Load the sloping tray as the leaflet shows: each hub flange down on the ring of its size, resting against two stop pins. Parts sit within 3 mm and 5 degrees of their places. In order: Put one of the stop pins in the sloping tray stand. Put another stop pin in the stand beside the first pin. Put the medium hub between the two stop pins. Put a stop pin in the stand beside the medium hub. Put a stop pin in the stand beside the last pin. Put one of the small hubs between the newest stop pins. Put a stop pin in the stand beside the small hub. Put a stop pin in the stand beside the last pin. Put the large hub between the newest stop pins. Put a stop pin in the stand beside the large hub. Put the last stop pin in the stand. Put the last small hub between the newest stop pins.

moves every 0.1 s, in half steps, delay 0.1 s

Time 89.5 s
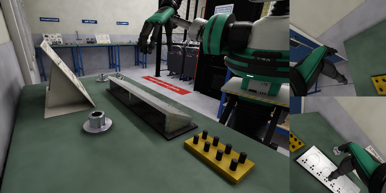C523 R511509390499600500431499428096t515488623i521606624m504606625r487607622l472604602e528475492 L546499289500600501569499572096t515512623i521394624m504394625r487393622l472396602e637493303

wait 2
Li501500500r500511501l500502501
Li502500500m501500500r500542494l502524507
Li502500500m502500500r502563467l506554496
Lr503551448l507561468
Lr502524457l504537454
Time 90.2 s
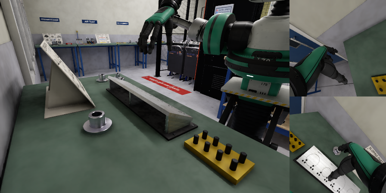C523 R511509390499600500431499428096t515488623i521606624m504606625r487607622l472604602e528475492 L546499289500600501569499572096t515512623i523395624m505394625r488437614l474423609e637493303

Ll502511463
Ll500500484
Li501502501r500499495l501500495
R490500513 L501510513500502500500t500494501i501509501m500506500
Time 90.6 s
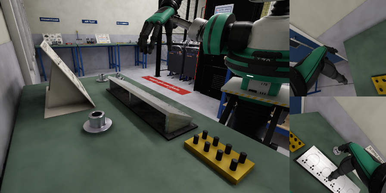C523 R511509390499600500431499428096t515488623i521606624m504606625r487607622l472604602e528475492 L546499289500600501569499572096t515512623i523394624m506394625r490461571l479461561e637493303

R478500534 L500524530500506500500t500489501i500514501m500512500
R465500555 L498536545500512500500t500489501i500512500m500512500
R455502570e477664497 L497542552500520500500t500488500i500510500m500512500
R447504578502500499500e485672480 L496546556500526500500t500487500i500511500m500512500
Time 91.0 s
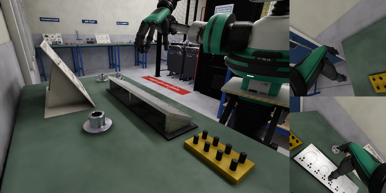C523 R507509396499600499431499428096t515488623i521606624m504606625r487607622l472604602e526489495 L546503294500600501572499569081t515502624i524408626m506404625r490460567l479461560e638496302

R442506587503500497500e503642477 L499548557500528500500t500487500i500512500m500512500
R444502586 L499548557500528500500t500487500i500511500m500512500
R451504581 L500548559502530499500t500489500i500512500m500512500
R459502566e517530508 L499548562502530499500t500490500i500512500m500512500
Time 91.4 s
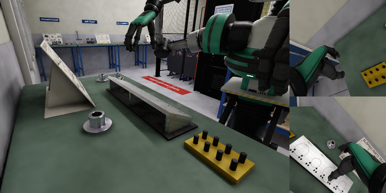C523 R495509414500600498432499427096t515488623i521606624m504606625r487607622l472604602e526523490 L546514307500600500585500552048t515485624i524423626m506421625r490460567l479461560e641504302

R469500549e514506516 L498548560500530500500t500491500i500508500m500512500
R479500531 L499550557500530500500t500491500i500506500m500505500
R491498515502502499500 L499548557500530500500t500497500i500504500m500505500
L499548557500530500500t500497500
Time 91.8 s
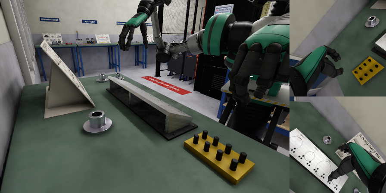C523 R489509423500600499431499427096t515488623i521606624m504606625r487607622l472604602e528524492 L545524320500600500595500532026t515474624i524434626m506433625r490460567l479461560e642510302

L498548560500530500500t500498499i500503499m500502499r500500499
L498550560502530499500t501486497i499507498m500506498r500500497l500500498
R500500500 L497552558502530499500t500499500i500500499m501500500r500500499l500500499e502520504
L498552555500530500500t501492498i499503499m500504499r500500499l500500499e502522505
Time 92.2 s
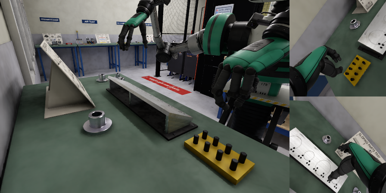C523 R489509423500600500431500428096t515488623i521606624m504606625r487607622l472604602e528524492 L545533331500600500599500514018t515470624i524438625m506436625r490460566l479461560e642514303

L500552555501530502500t499505501i500496501m500498501r500500501l500500501
L500552555501528502500
L499556551500524500500
L499552542500518500500t500502501
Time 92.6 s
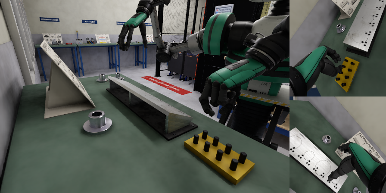C523 R489509423500600500431500428096t515488623i521606624m504606625r487607622l472604602e528524492 L545544342500600500600500493017t515469623i523437625m506437625r490460566l479461559e642519304

L499546527
L499532513
L502516504
L502504499500500500500
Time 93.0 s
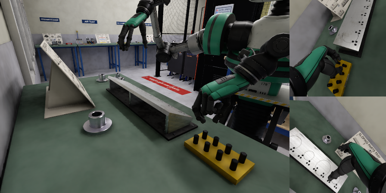C523 R489509423500600500431500428096t515488623i521606624m504606625r487607622l472604602e528524492 L545554349500600500599500485020t515471624i523436625m506436625r490460566l479461560e641524306

hold
hold
L497516499
L494534496
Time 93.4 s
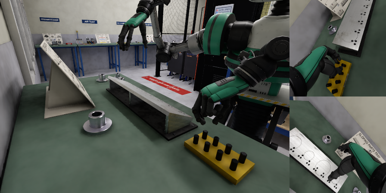C523 R489509423500600500431500428096t515488623i521606624m504606625r487607622l472604602e528524492 L545555348500600500599500485020t515471624i523436625m506436625r490460566l479461560e642525306

L495546498
L499544498
L500534500
L500524500
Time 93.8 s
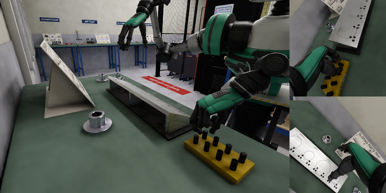C523 R489509423500600500431500428096t515488623i521606624m504606625r487607622l472604602e528524492 L544564348500600500599500485020t515471624i523436625m506436625r490460566l479461560e643529307

hold
hold
hold
L503500501
Lt500497500i500502500m500502500
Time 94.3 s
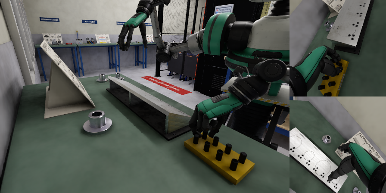C523 R489509423500600500431500428096t515488623i521606624m504606625r487607622l472604602e528524492 L544566348500600500599500485020t515471624i523436625m506436625r490460566l479461560e643529307

Lt500495500i500504500m500505500
Lt500495500
Lt500495500i500504500m500505500
Lt500495500i500504500m500505500
